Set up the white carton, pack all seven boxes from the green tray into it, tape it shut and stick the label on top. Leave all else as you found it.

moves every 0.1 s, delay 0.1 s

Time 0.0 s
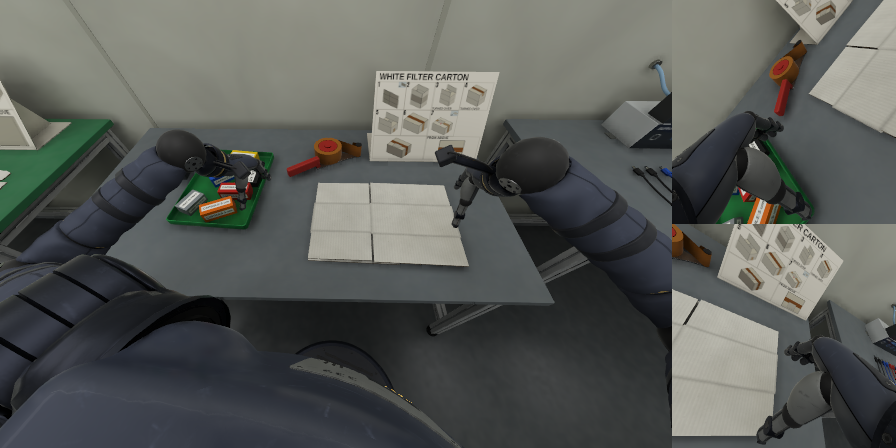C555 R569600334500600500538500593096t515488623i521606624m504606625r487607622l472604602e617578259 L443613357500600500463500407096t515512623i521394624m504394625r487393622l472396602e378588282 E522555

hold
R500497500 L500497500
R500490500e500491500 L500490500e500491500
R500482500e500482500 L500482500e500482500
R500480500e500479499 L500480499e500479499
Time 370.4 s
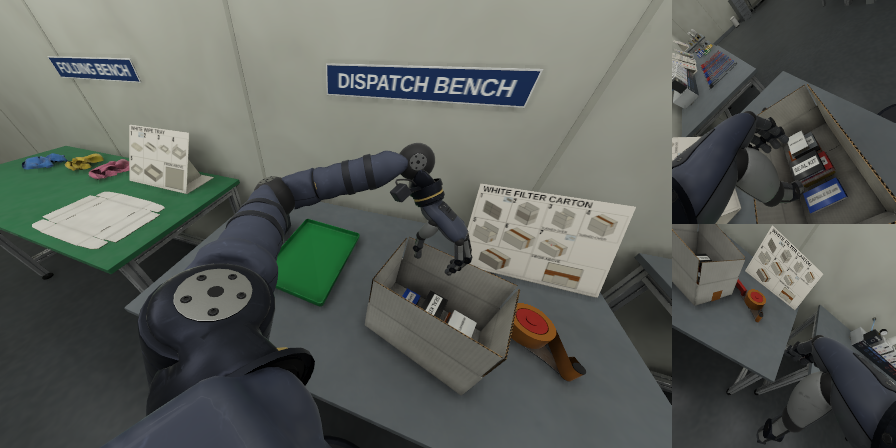C540 R620573197500600500539500592096t515488623i521605624m504606625r488606621l472604602e572556113 L553596335493599492422500562055t515488625i521418625m504418625r487418622l473415609e464570359 E553539

B482499559
R502501500 B484499550
B489499536
R501501499 B494500518
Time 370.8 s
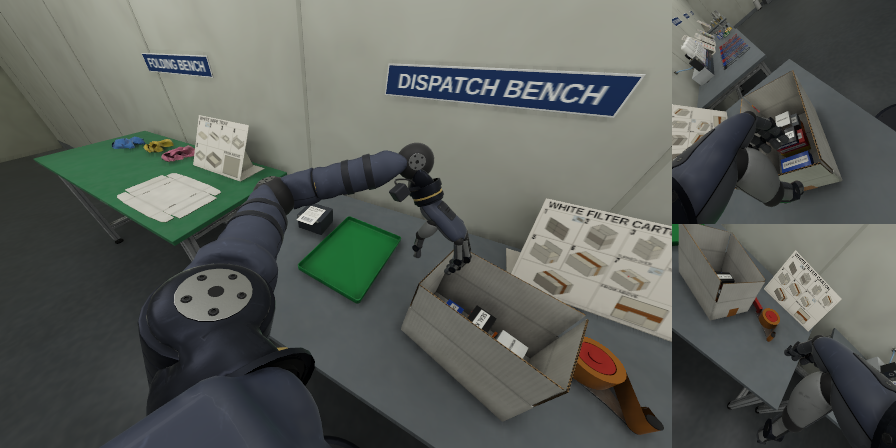C540 R620572197500600500539500592096t515488623i521605624m504606625r488606621l472604602e573556114 L554596335494599492422500562055t515488625i521418625m504418625r487418622l473415609e464570359 E553539

L502501500
R501501499 L503501499
hold
hold
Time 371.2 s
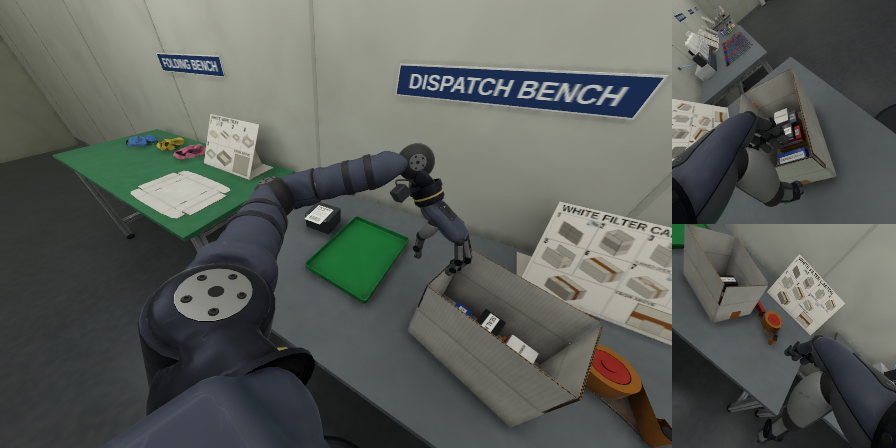C540 R620573197500600500539500592096t515488623i521605624m504606625r488606621l472604602e572556113 L554597334493599492422500562055t515488625i521418625m504418625r487418622l473415609e464570359 E553539

hold
hold
hold
hold
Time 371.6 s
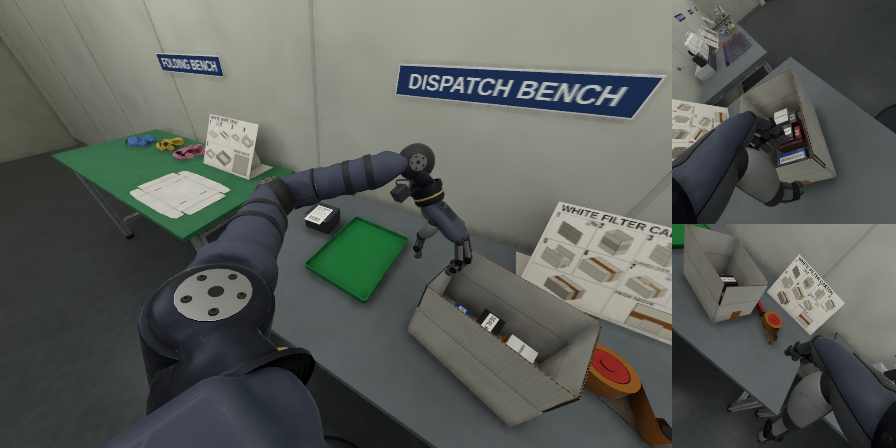C540 R620573196500600500539500592096t515488623i521605624m504606625r488606621l472604602e572556113 L554596334493599492422500562055t515488625i521418625m504418625r487418622l473415609e464570359 E553539

hold
hold
hold
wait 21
E489501
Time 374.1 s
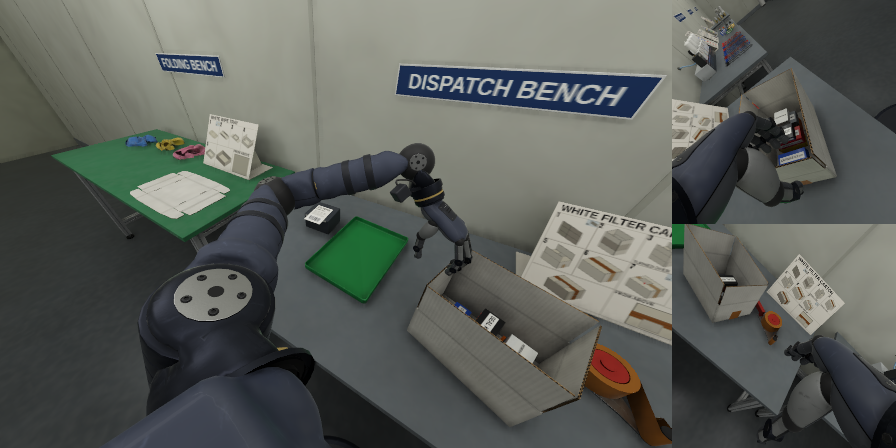C540 R620573197500600500539500592096t515488623i521605624m504606625r488606621l472604602e572556113 L554596335493599492422500562055t515488625i521418625m504418625r487418622l473415609e464570359 E553539

E463502
E429503
E398504
E380505
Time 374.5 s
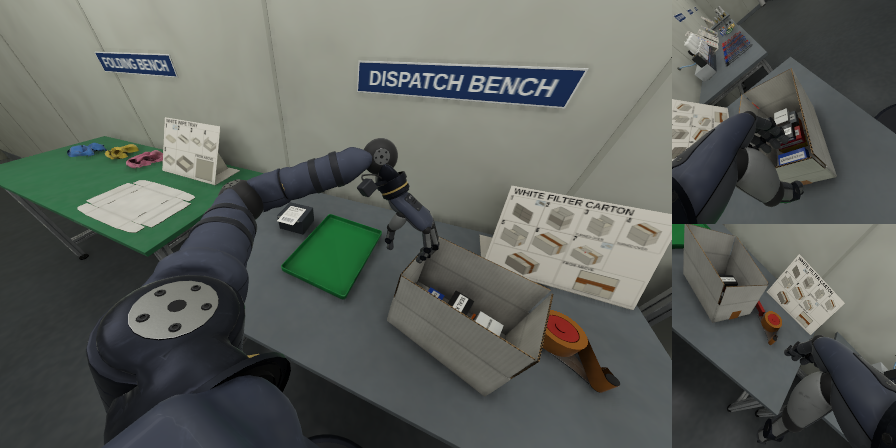C540 R624572228500600500515500599096t515488623i521605624m504606625r488606621l472604602e599556136 L526596345496599490409500540055t515488625i521418625m504418625r487418622l473415609e433570346 E538540

E377505
E393505
E423503
hold
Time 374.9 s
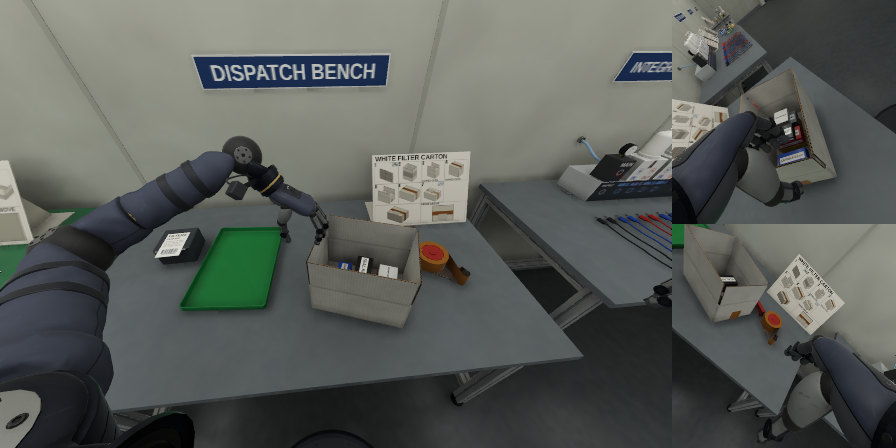C542 R610572287500600500467500595096t515488623i521605624m504606625r488606621l472604602e631556194 L469596345501599489400500493055t515488625i521418625m504418625r487418622l473415609e386569303 E511541

hold
hold
hold
hold
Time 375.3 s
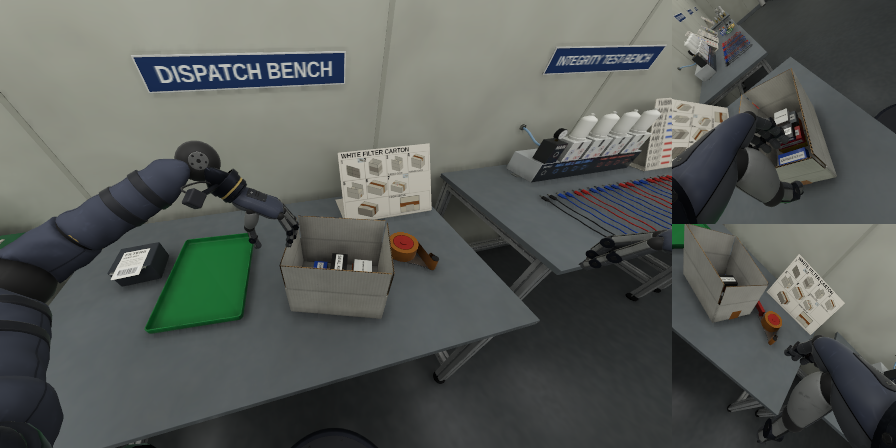C542 R606572294500600500462500592096t515488623i521605624m504606625r488606621l472604602e633556202 L461596343501599489401500487055t515488625i521418625m504418625r487418622l473415609e382569296 E507541

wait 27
R485506515500495500500 L497501506501501497500t500495500i500505500m500505500r500505500l500505500
R470512530500489500500 L494502513501502493500
R464515537500487500500 L493503517501502492500t500495500i500505500m500505500r500505500l500505500
R465515537500487500500 L493503517501502492500t500496500i500505500m500505500r500505500l500505500
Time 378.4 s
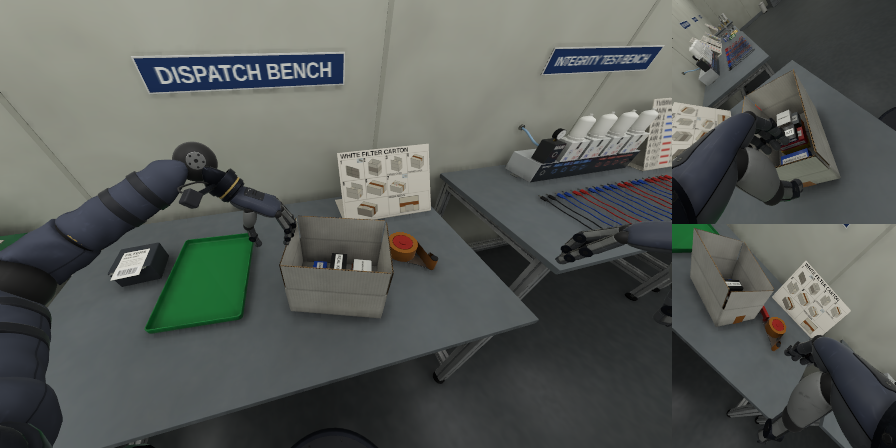C542 R598575303500600500452500588096t515488623i521605624m504606625r488606621l472604602e636554216 L460596347508599491401507489047t515484625i521423625m504422625r488422622l473420609e381571296 E507541

R466514534500488500500 L493503514502502492500t500496500i500505500m500505500r500505500l500505500
R466513533501488500500 L494503512502502492500t500496500i500505500m500505500r500505500l500505500
R465514534501487500500 L494503513502503492500t500496500i500505500m500505500r500505500l500505500
R465515535501487500500 L494505514502503492500t500496500i500505500m500505500r500505500l500505500
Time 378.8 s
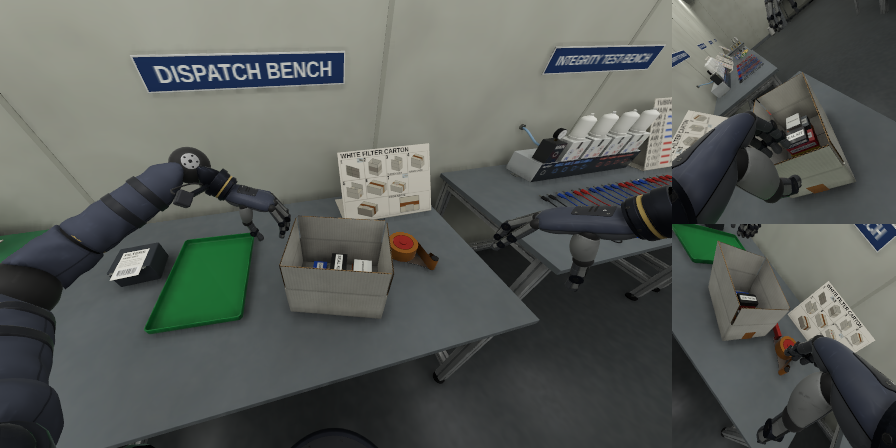C542 R583582318500600500436500577096t515488623i521605624m504606625r488606621l472604602e636555238 L458597353520598493402519493036t515480625i521429625m504429625r488428622l473426609e382574295 E507541

R466516534500488500500e491502548 L495507513501502493500t500495500i500505500m500505500r500505500l500505500
R466516532500487500500e488502547 L497508511501502493500t500495500i500505500m500505500r500505500l500505500
R465517530501486501500e484506544 L497509509502502492500t500495500i500505500m500505500r500505500l500505500
R465519529501486501500e481509543 L497510509502502492500t500495500i500505500m500505500r500505500l500505500
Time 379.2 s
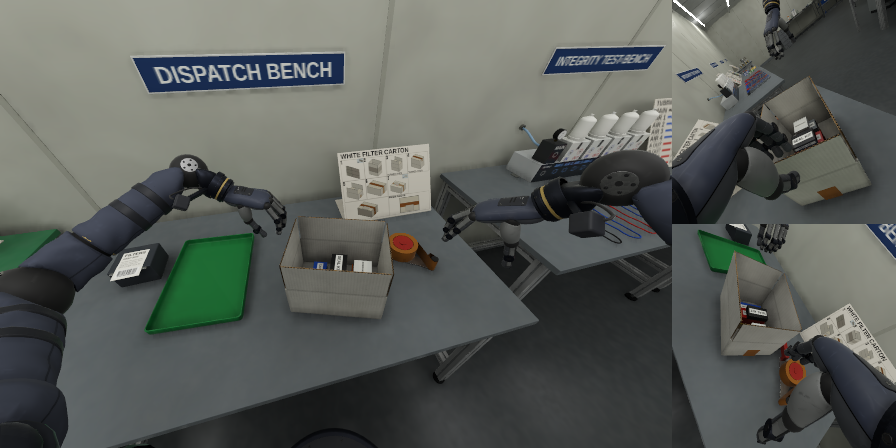C542 R567589333500600499421501562096t515488623i521605624m504606625r488606621l472604602e630557259 L456601358531595494405531497024t515474625i521435625m504435625r488435622l473432609e384578296 E507541

R465522528501486500500e478509542 L498511508502502492500t499495500i500505500m500505500r500505500l500505500
R464524526501486500500 L499514506501502492500t499495500i500506500m500505500r500505500l500505500
R464524525501485500500 L499515506501502492500t500495500i500506500m500505500r500505500l500505500
R464525524501485500500 L499515506502503493500t500494500i500506500m500505500r500505500l500505500
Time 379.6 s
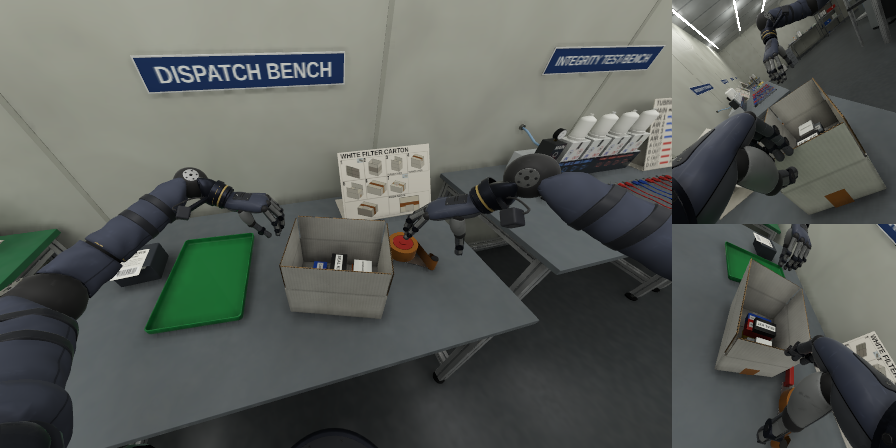C542 R551599346500600499410500543096t515488623i521605624m504606625r488606621l472604602e620562278 L456606362542590495409542500011t515468625i521442626m504442625r488441622l472439609e387583296 E507541

R464526523501485500500 L500516505502503493500t500494500i500506500m500505500r500505500l500505500
R464526523500484500500 L501516505501502492500t500494500i500505500m500505500r500506500l500505500
R464527523500484500500e459513532 L501516504501502492500t500494500m500504500l500504500
R466525522501486500500e460510527 L500515504502502493500t500497499i499503499m500501500
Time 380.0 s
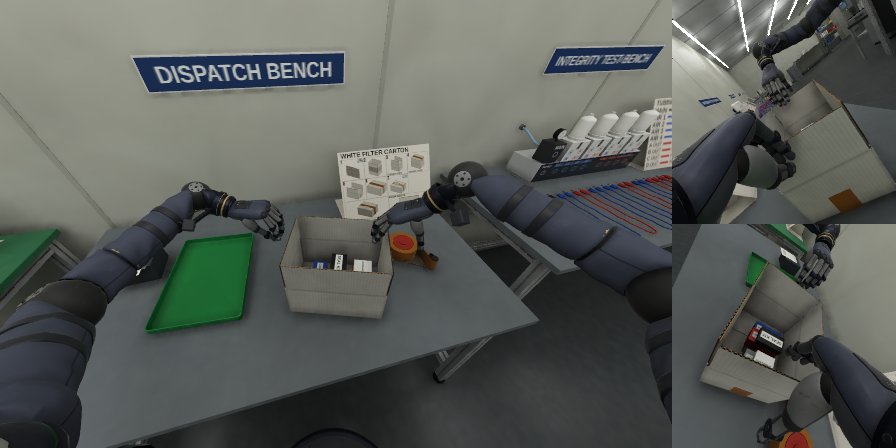C542 R535611357500600499402500519096t515488623i521605624m504606625r488606621l472604602e603568293 L456613364553585495415553505000t515461625i521448626m504448626r487448622l472445609e391589297 E507541

R479515513501491500500e475505515 L500510503501501496500t501491497i499505498m500503499
Lt501486495i499508497m500504498
Lt501492497i500505498m500502499
Lt501497499i500503499
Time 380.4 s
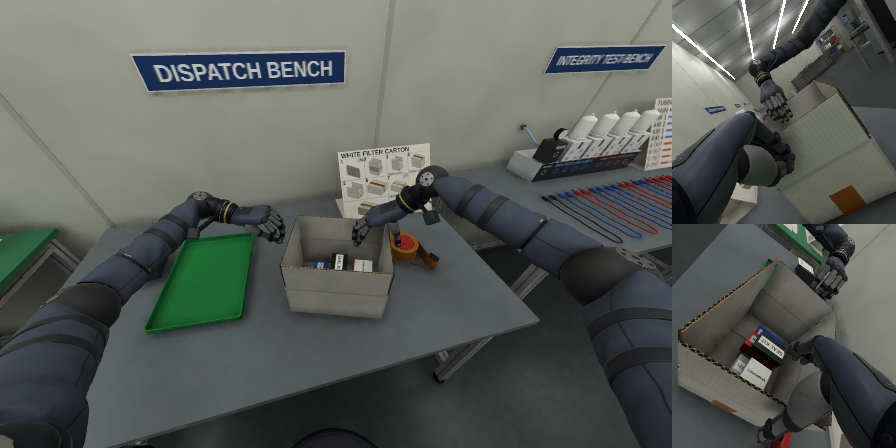C542 R528616361500600500400500508096t515488623i521605624m504606625r488606621l472604602e596569297 L457616365557582495418557507000t514457624i521449626m504450625r488449622l472447609e393590297 E507541

hold
hold
L498500500t501496499
R500500500 L499500500t501497499
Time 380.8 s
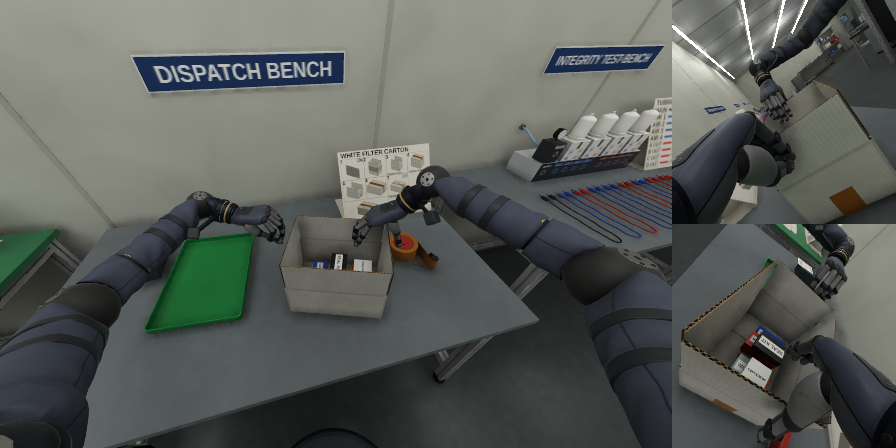C542 R528616361500600500400500509096t515488623i521605624m504606625r488606621l472604602e596569297 L457616365557582495418557507000t515458624i521449626m504450625r488449622l472447609e392590297 E507541

hold
L500500500
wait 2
R500500500
hold
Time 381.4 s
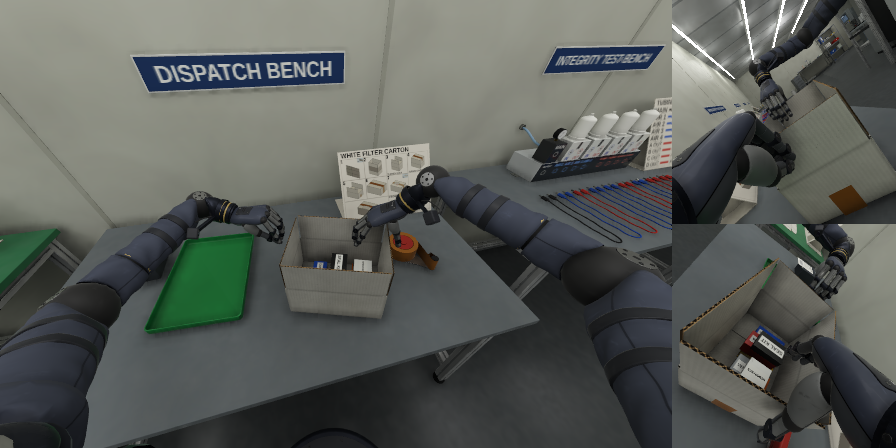C542 R528616361500600500400500509096t515488623i521605624m504606625r488606621l472604602e596569297 L456616365557582495418557507000t515459624i521449626m504450625r488449622l472447609e392590297 E507541

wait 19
L500500500
hold
hold
R485499501 L521501498i500503499e504501503
R471499502 L540503497500501500500e510504506
R472501502 L537505497
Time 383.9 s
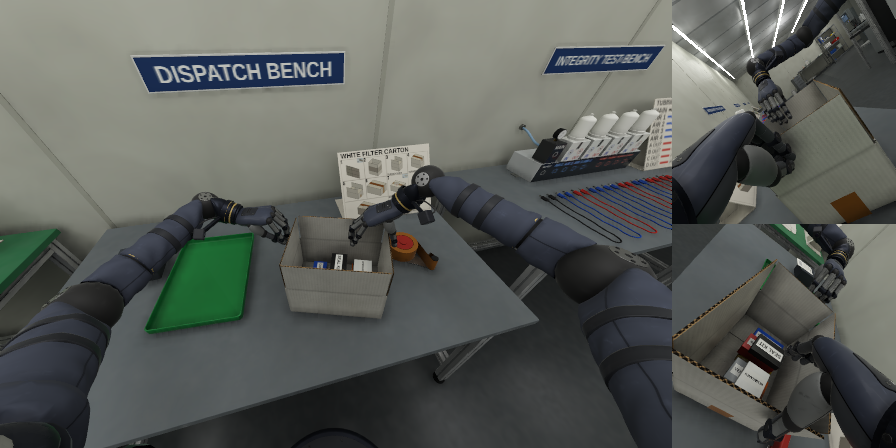C542 R522616362500600500400500509096t515487623i521605624m504606625r488606621l472604602e592569300 L465617365557582494418557507000t515459624i522449626m504451624r488449622l472447609e394591299 E507541

R478503502 L526508498
R482504502 L521512498m500499501
R484505501 L518516498
R485507501t500506502 L515519499t500496498i499500500
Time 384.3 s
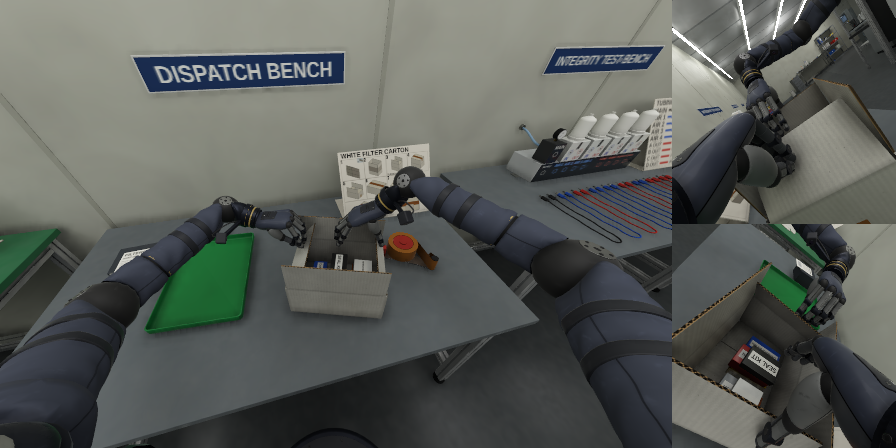C542 R514618363500600500400500509096t515483621i521605624m504606625r488606621l472604602e586570302 L474621364557582495418557508000t514460624i522451625m504450625r488449622l472447609e398594300 E507541

R485509501t500508503 L511520499
R487511501t501509503 L506521499t501493498i499503499
R488512501t501511504 L504521499t502486495i499508496m500503498
R488513501t501512504 L502515500t503482493i499511495m500505497
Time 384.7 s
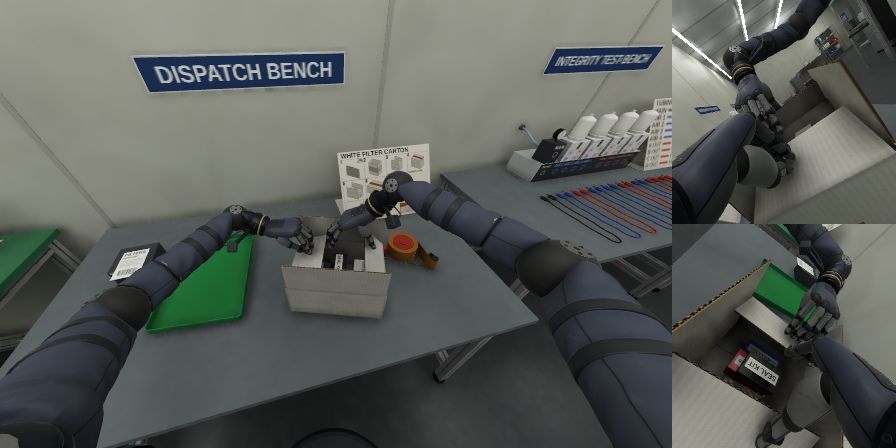C542 R509622364501600500400501509096t515483621i521605624m504606625r488606621l472604602e582572304 L477628364557582495418557508000t514456623i521449626m504450625r488449622l472447609e401598300 E507541

R487513501t501512504 Lt503482493i499512495
R487514501t501513504
R487515501 Lt503485494
R489517501t501512503 Lt502489495i499510496m501503498
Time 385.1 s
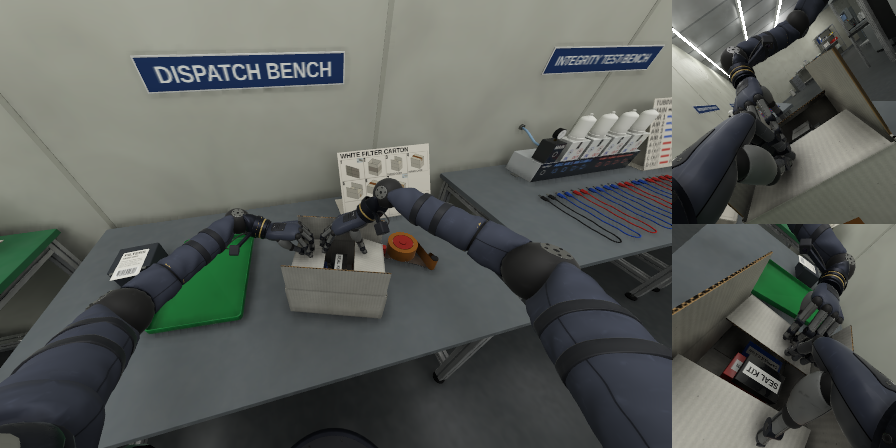C542 R503627364501600500400501509096t515488623i521605624m504606625r488606621l472604602e577575305 L477629364557582495418557508000t514453622i522448626m503450625r488449622l472447609e402598300 E507541

R492518501 Lt501498499i499505498m501501500
R496513500 Lt501502500i499503499m501500500
Rt500504501
Rt499502500 Li500503499
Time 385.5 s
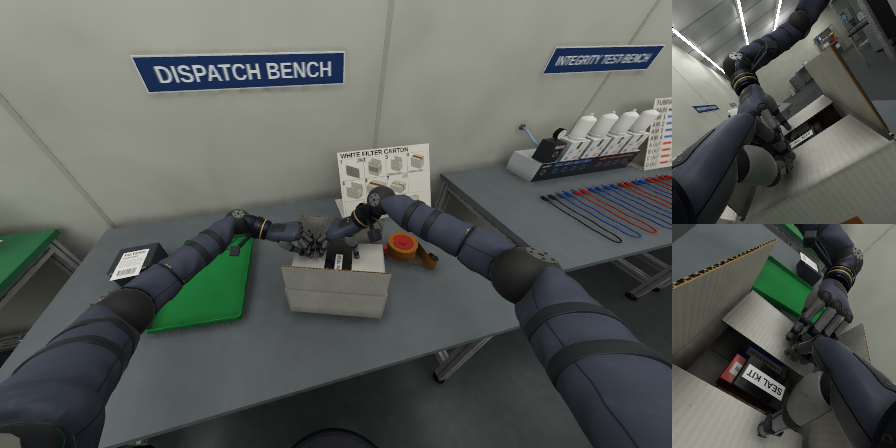C542 R501631364500600500400500509096t516493624i521605624m504605626r488606621l472604602e575577305 L478630364557582494418557508000t514457623i521448626m504450625r488449622l472447609e402598300 E507541

Rt499501500 Lt500499499
Rm500502500
Rt500501500
Rt500500499m501503500 Lm500501500
Rm501503499
hold
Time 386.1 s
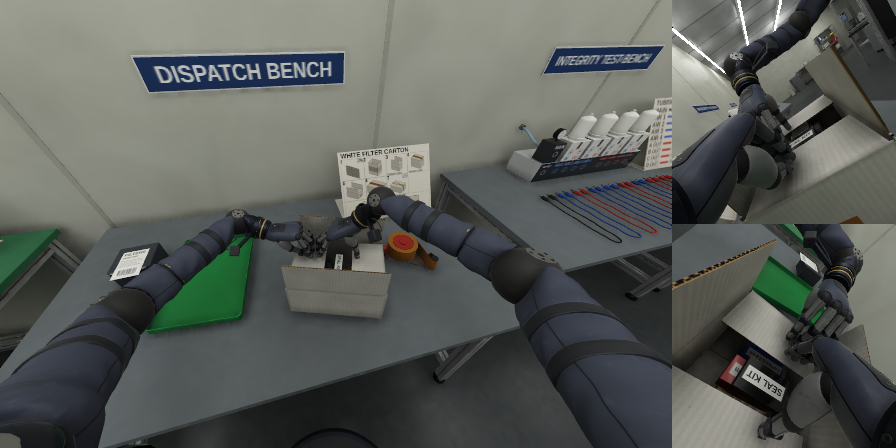C542 R501631364500600500400500509096t515491623i521605624m504606625r488606621l472604602e575577304 L477630364557582494418557508000t514458623i522449626m504450625r488449622l472447609e402598300 E507541

Rt500502501
Rm500502500
hold
hold
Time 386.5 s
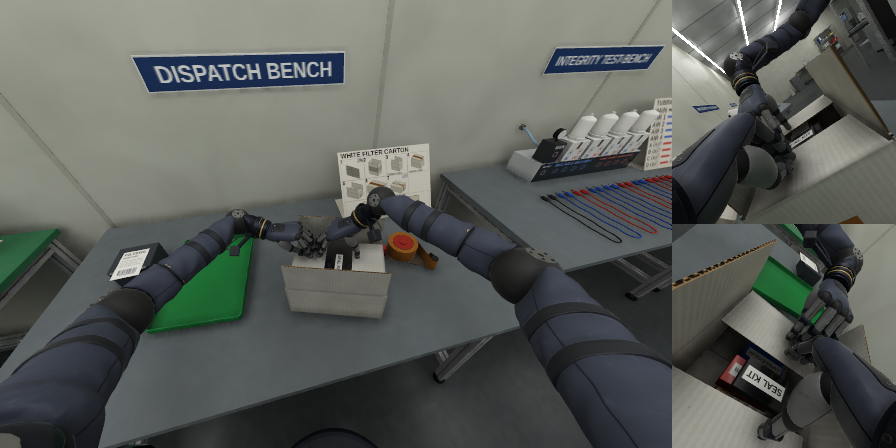C542 R501631364500600500400500509096t515492624i521605624m504607625r488606621l472604602e575577305 L477630364557582494418557508000t514458623i522449626m504450625r488449622l472447609e402598300 E507541

Rt500501500
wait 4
Rm499501501
hold
hold
hold
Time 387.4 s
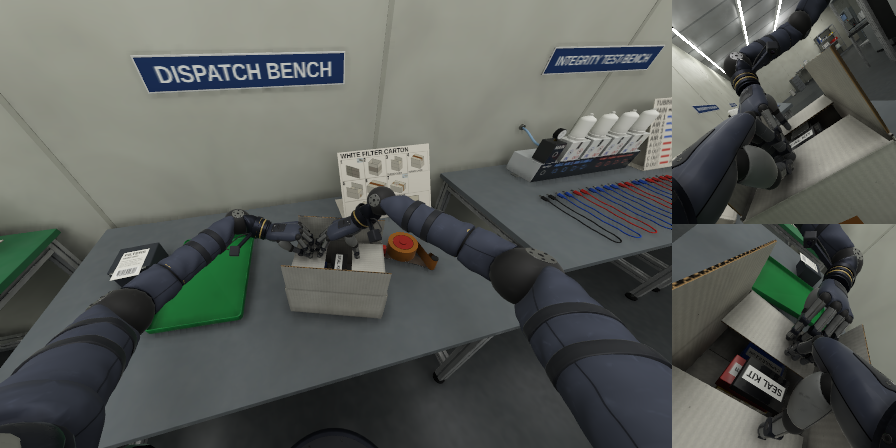C542 R501631364500600500400500509096t515492623i521605624m504607626r488606621l472604602e575577305 L477630364557582494418557508000t514458623i522449626m504450625r488449622l472447609e402598300 E507541

hold
hold
Lt501498500
Rm500500499
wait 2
L488487499500498501500
L478474497499496502500e475485491
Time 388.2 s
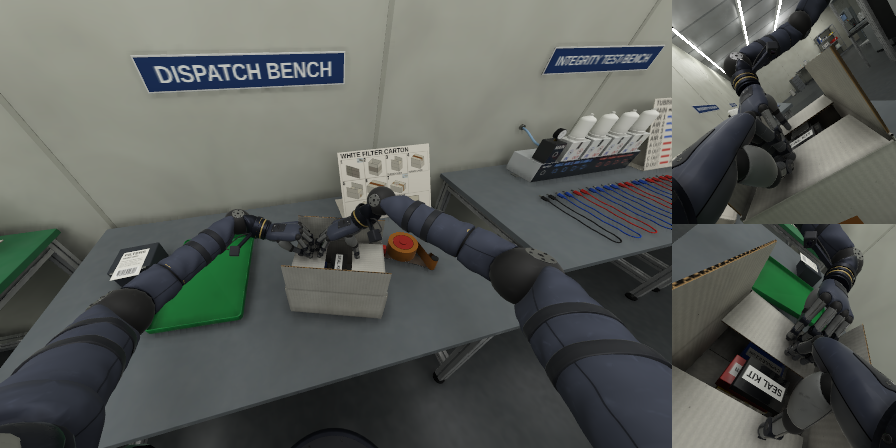C542 R501631364500600500400500509096t515492623i521605624m504607625r488606621l472604602e575577304 L477629364557582494418557507000t515458623i522449626m504450625r488449622l472447609e400597299 E507541

R500503500500501500500 L483474491497491504500e468482485
Rm499500501 L495480484496487507500e468484481
Rm499500501 L500483480495486508500
L501483480495485508500
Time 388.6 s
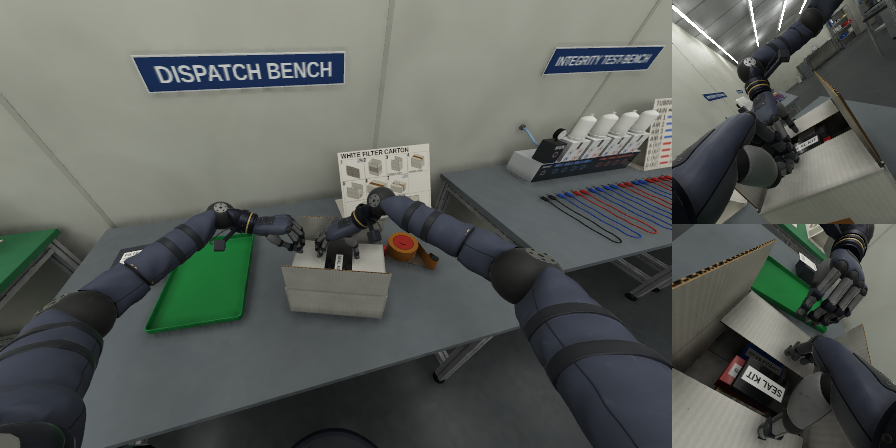C542 R501631364500600500400500509096t515492623i521605624m504606625r488606621l472604602e575577305 L471619359550587499414550492000t515458623i522449626m504450625r488449622l472447609e386590292 E507541

R501503500t501500500 L501484481495485508500
L501483481495485508500
L501483481495485508500
L501483481495485508500
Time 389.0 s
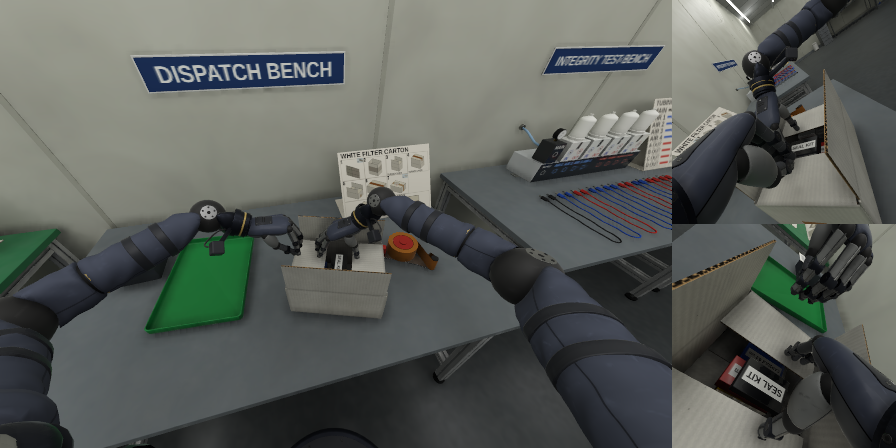C542 R501631364500600500400500509096t515491623i521605624m504606625r488606621l472604602e575577304 L471612350538593503413537468000t515458623i522449626m504450625r488449622l472447609e376579286 E507541

L502483481495485508500
L502483481494485508500
L501484482494484508500
L501484482495484508500
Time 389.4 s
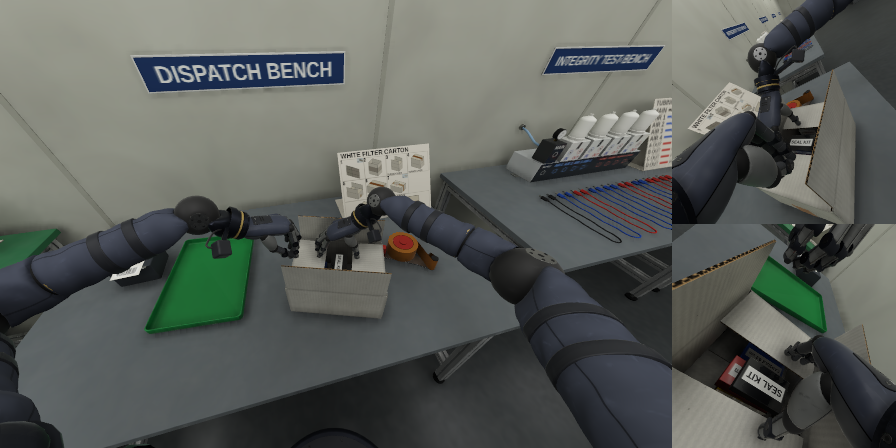C542 R501631364500600501400500509096t515491623i521605624m504606625r488606621l472604602e575577304 L471604342525597503419523446000t515458623i522449626m504450625r488449622l472447609e373571284 E507541

L505487481495485508500
L509492481495485509500
L516500481495485509500t500498499
Rm499501500 L523507480495485508500e526503533
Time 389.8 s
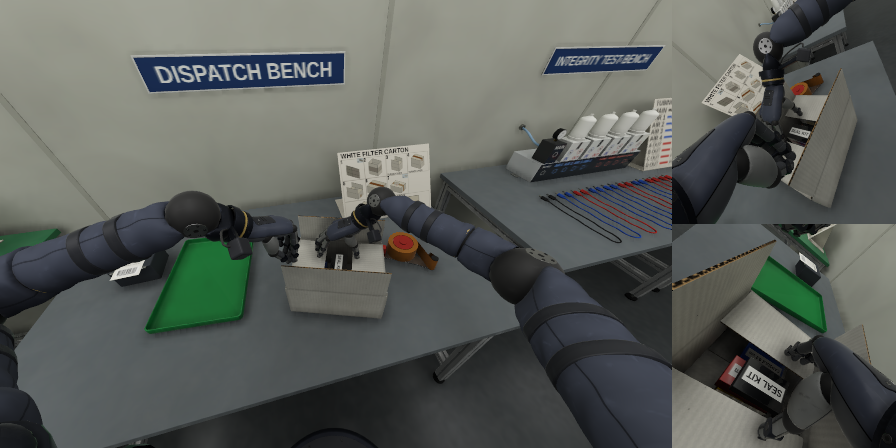C542 R501631364500600501400500509096t515491623i521605624m504606625r488606621l472604602e575577305 L473600333512599501432509427000t515458623i522449626m504450625r488449622l472447609e378570291 E507541

L530514478495485508500
L535519478495486508500
Rt502501500 L536522481495487507500
L532521487496489506500
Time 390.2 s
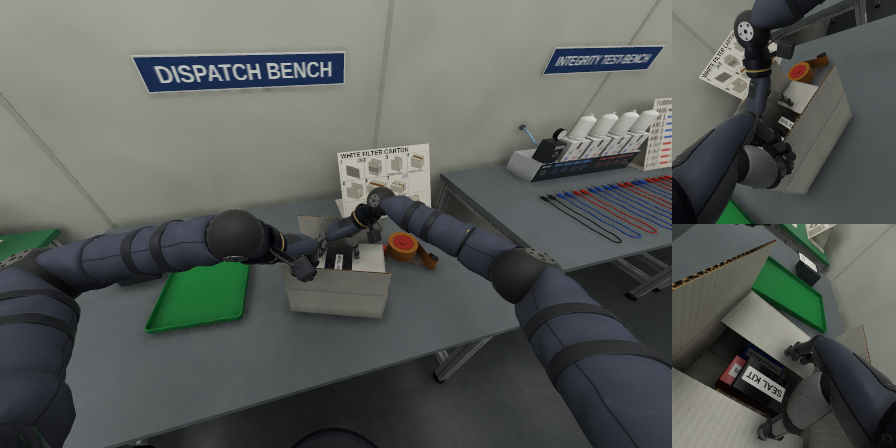C542 R501631364500600501400500509096t515491623i521605624m504606625r488606621l472604602e575577304 L486607323501600495449496414000t514458623i522449626m504450625r488449622l472447609e397575308 E507541

L520513503498493504500
L508504519
L502503526
Rm500499500 L501505527
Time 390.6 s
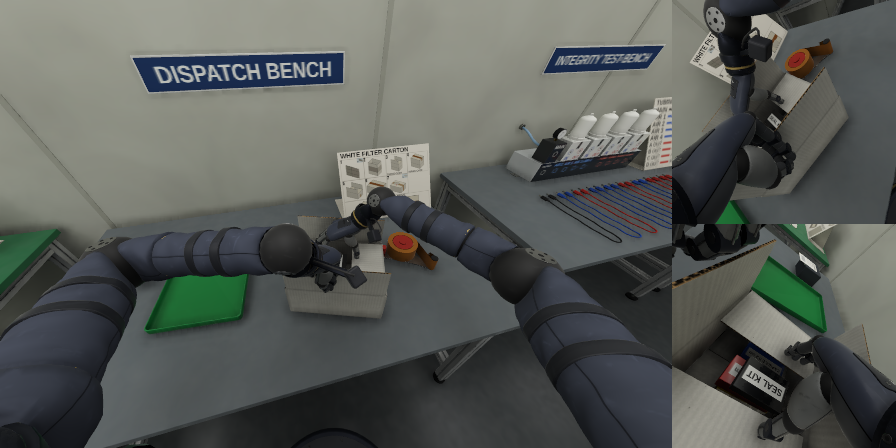C542 R501631364500600501400500509096t516491623i521605624m504607625r488606621l472604602e575577304 L494611326496600492457491410000t514458623i522449626m504450625r488450621l472447609e405577312 E507541

L502510527
L502514526501500499500
L501518523503500498500
Rm501500500 L500522520505500498500e495508495
